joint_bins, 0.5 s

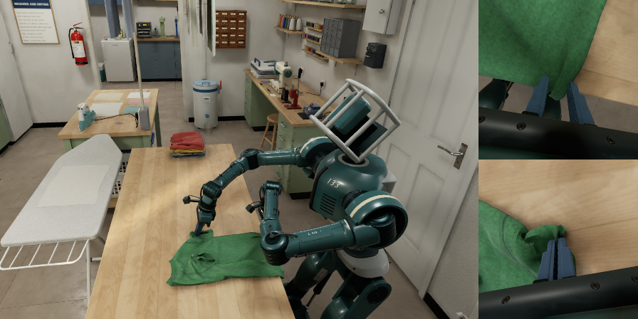R joints 71 36 -79 89 60 -78 53, 564 -171 897, 31 0 -95, 1 -100 0, 2. L joints 71 -6 -90 101 67 -99 106, 296 -111 909, 10 2 -99, 2 -100 -2, 28. Torso joints 414. Base. Camera 604 912 1790, -17 -87 -46, -98 18 2

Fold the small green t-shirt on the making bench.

128 128 128 128 128 128 128 5 127 120 123 115 128 125 125 65 128 128 128 128
